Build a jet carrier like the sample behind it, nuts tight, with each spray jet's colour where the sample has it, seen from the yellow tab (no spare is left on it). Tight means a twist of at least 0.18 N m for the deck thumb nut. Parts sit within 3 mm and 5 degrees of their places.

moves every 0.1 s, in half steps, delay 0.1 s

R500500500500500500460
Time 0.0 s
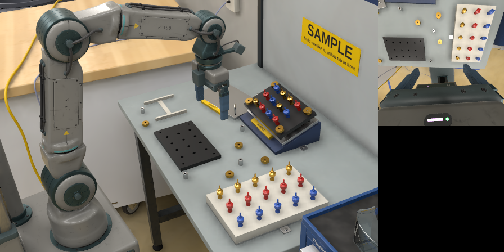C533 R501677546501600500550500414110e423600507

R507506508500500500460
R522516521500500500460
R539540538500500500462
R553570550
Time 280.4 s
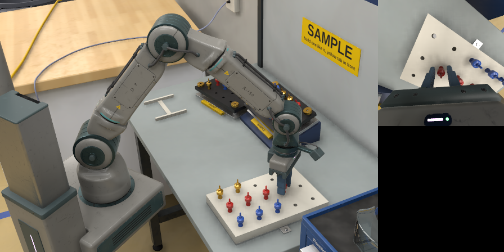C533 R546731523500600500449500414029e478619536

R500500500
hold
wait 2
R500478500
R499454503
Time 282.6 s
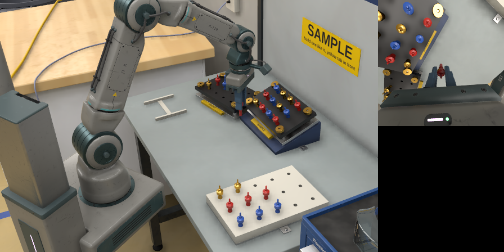C533 R522711604500600500452499413017e457609562

R464504629
R463506627e511526554
R463510627e513530559
R463512627e511536565
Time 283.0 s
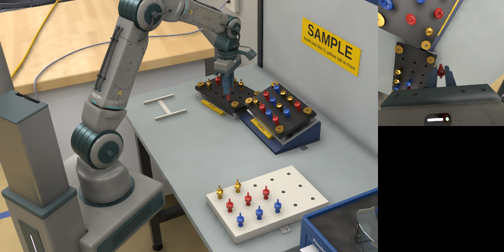C533 R514712631500600500452499413017e458614573

R464518625500498500500
R466522613
R475524583
R486522551
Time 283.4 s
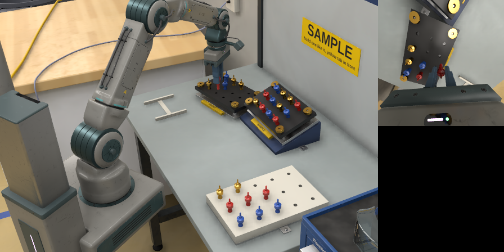C533 R508715653499600499452499412017e460622587

R495514524502500499500
R499506507
hold
hold
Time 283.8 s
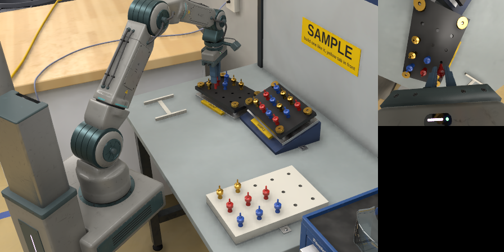C533 R505719660500600500452500412017e460626592

hold
hold
R502512499
R502526499
R502532499
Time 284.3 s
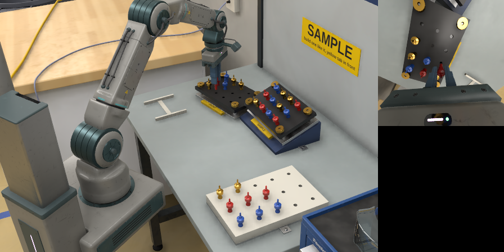C533 R506720660500600500452500412017e461626592

R500530500
R500530500
R500536500
R500520500
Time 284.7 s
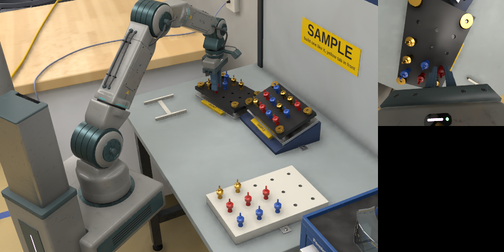C533 R506726660500600500452500412017e462628594

hold
R500500500
hold
R500500500500500500512
hold
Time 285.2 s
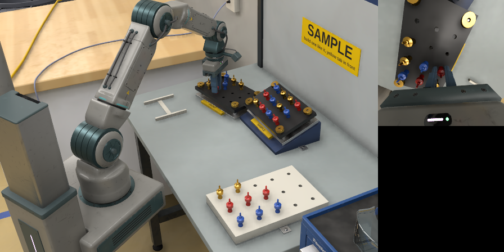C533 R506728660500600500452500412017e462629595

hold
hold
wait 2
R500478500
R500452496
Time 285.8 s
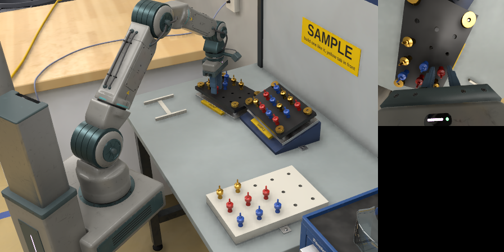C533 R506728660500600500452500412029e462629595

R501422476
R503408449
R506416413500498500500
R506438387
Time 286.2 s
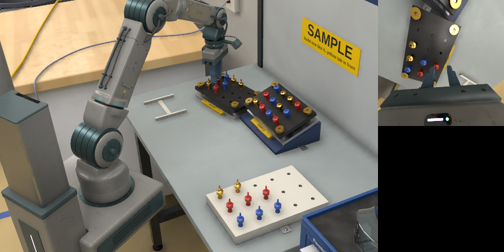C533 R506712653500600500453500412029e459622588

R508462371
R509476367500498500500
R508488365
R507494363
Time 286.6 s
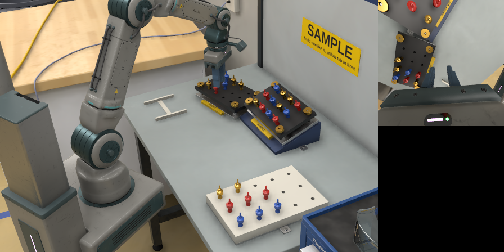C533 R508705626500600501454501411029e452610571

R507500363
R510504364498498501500
R508510365
R510514364
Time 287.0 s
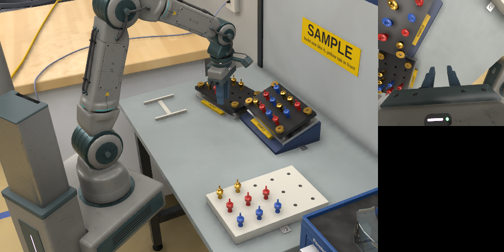C533 R510705598500600500455500411029e445604557

R508516365500498500500
R509518367
R509520367
R509524367
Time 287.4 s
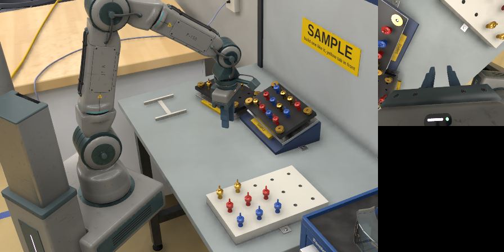C533 R512708570500600501456501410029e441602549

R509528367498498501500
R510532369
R509536373
R507538385
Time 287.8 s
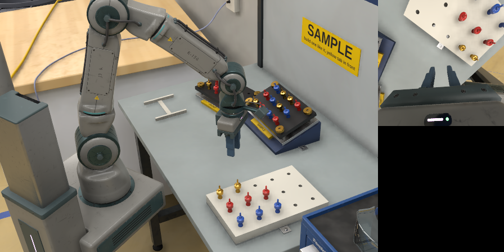C533 R514714542500600500457500410029e443602544

R505536416500498500500
R502532447e527508482
R501520476
hold
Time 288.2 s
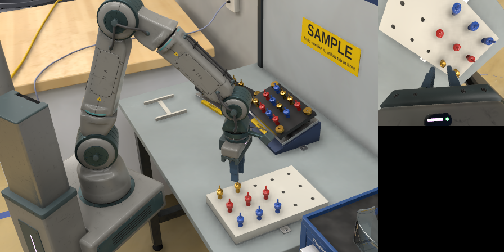C533 R515722526500600500458500409029e450604540

hold
hold
R499510498
R499520498
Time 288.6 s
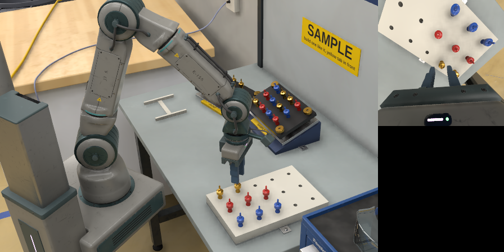C533 R515722526500600500458500409029e451604540

R501532497
R502536499
R500534500
R500526500
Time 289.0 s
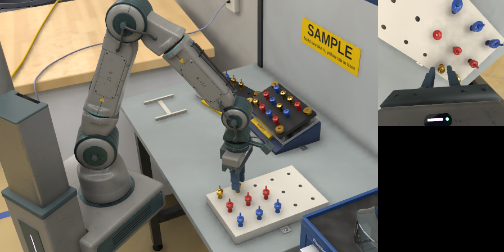C533 R515729526500600500458500409029e455606540

hold
R500504500
hold
R500500500499500498471
hold
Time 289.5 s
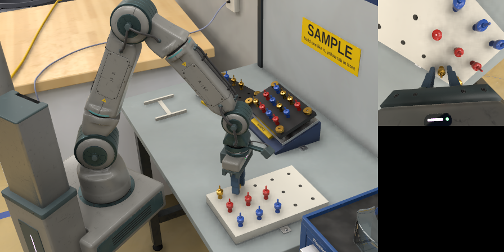C533 R515731526500600500458500409029e458607540

hold
hold
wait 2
R500476500
R499454503
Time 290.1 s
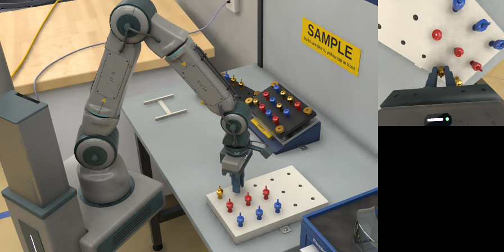C533 R515731526500600500458500409017e457607540

R497436510
R500436526
R504446563501500502500
R506460599
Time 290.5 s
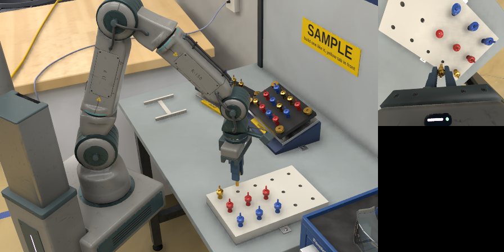C533 R515720528501600500458500409017e449604540

R505472625
R506478631500500500500
R505486636
R506490638
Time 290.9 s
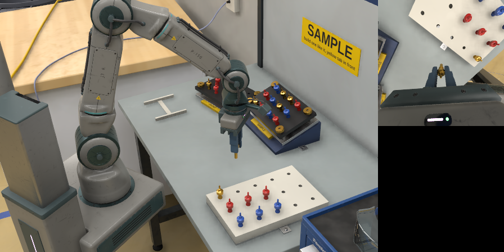C533 R516713552500600500457500410017e445603545

R506494638
R507494635
R507496635
R505498636500500500500
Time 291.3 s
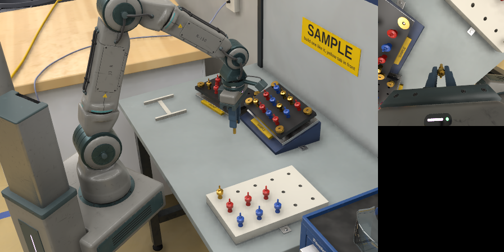C533 R517711577500600500457500410017e448604553

R505500636
R506502638
R508504637
R507506635
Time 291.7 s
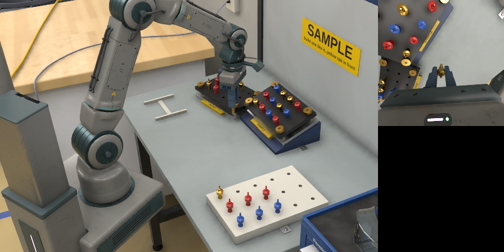C533 R518711609500600499457499410017e455609565

R507508635
R505512636
R505516630e534558573
R505520619e531562567
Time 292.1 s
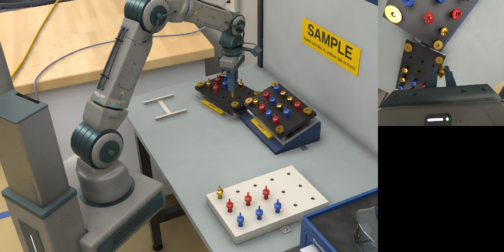C533 R519713637500600499457499410017e462619581

R506522588
R504524557
R502514525
hold
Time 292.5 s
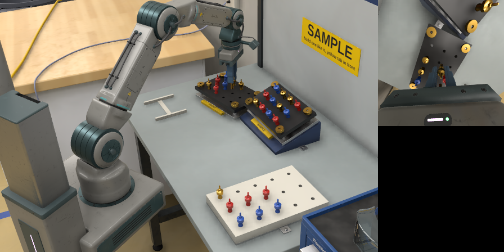C533 R520718657500600499457499410017e467630593

hold
hold
hold
R502514499502500499500
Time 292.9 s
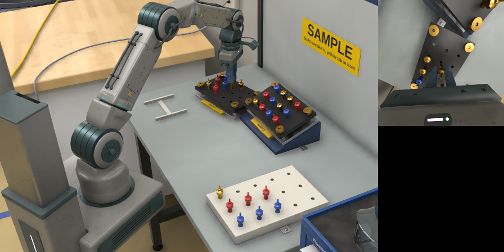C533 R520718658500600500457500410017e467631593

R504528498504500498500
R504534498
R502528499502500499500
R500530500
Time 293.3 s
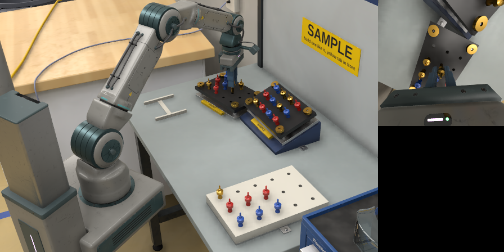C533 R521723657501600502457502410017e467632593

R500530500
R500520500
hold
hold
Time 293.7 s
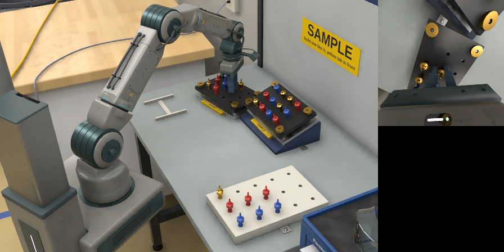C533 R520728657501600502457502410017e468633594

R500500500500500500512
hold
hold
hold
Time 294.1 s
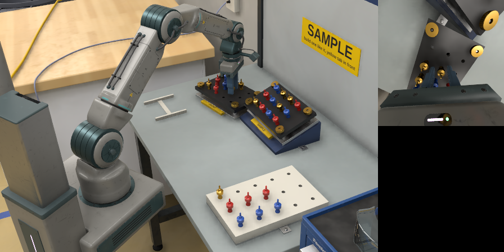C533 R521728657501600502457502410029e468633594

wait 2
R500480500
R500456496
R503426480
R504410455
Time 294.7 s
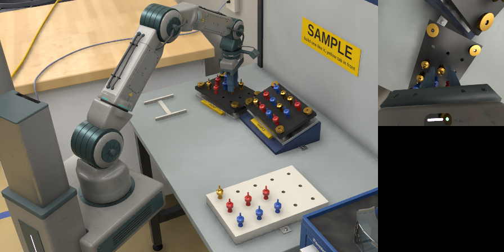C533 R521724657501600502457502410029e468632594

R507416422500498500500
R507436396
R511458379498498501500
R512472374
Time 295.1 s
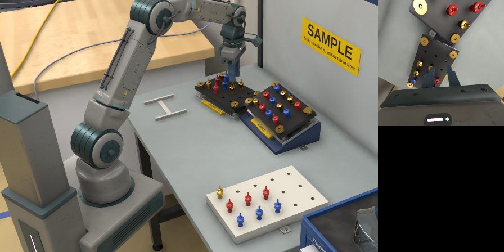C533 R522710646501600502458502409029e463621582

R511484373
R510490371
R511496368498498501500
R512502370
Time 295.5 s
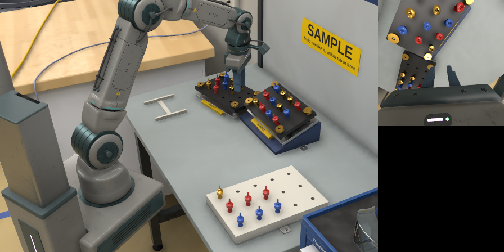C533 R525704616501600502459502409029e458611567

R510506371
R510508371
R512510370498498501500
R513514372
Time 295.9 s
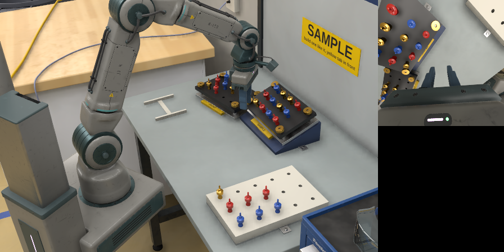C533 R527705589501600501460501409029e454607557

R511518373
R511518373
R511520373
R513524372500498500500
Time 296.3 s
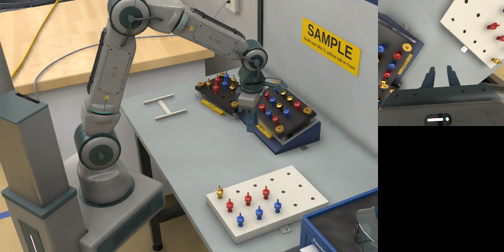C533 R530708562501600501460501408029e453606549

R511528373
R512530374e529510460
R510536381498498501500
R510538392
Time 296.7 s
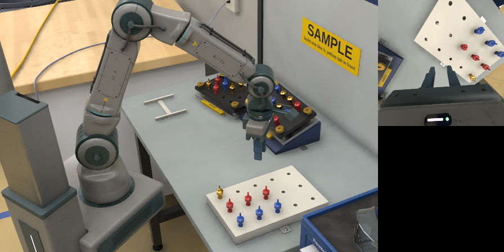C533 R532713539500600501461501408029e458607542

R507536422
R505530453
R503518480
hold
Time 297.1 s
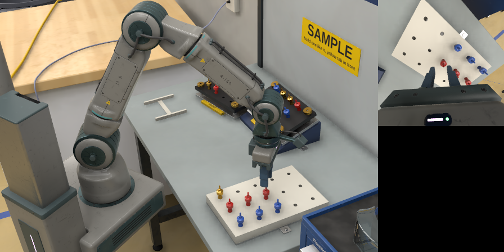C533 R534721519500600500462500407029e465610536

hold
hold
hold
R497510499
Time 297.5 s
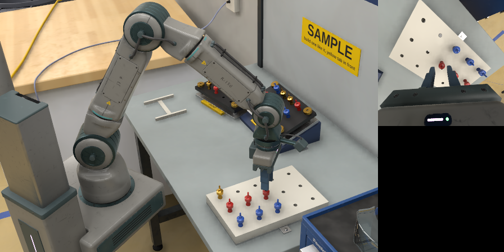C533 R534722518500600500462500407029e465611536

R497522497
R498534496
R502538499
R500534500
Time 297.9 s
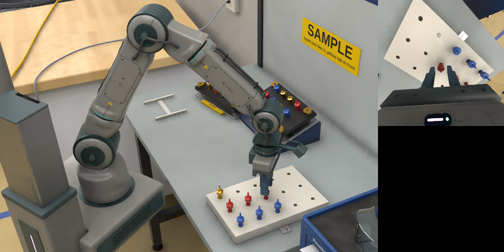C533 R534727517500600500462500407029e467612536

R500524500
R500512500
hold
hold
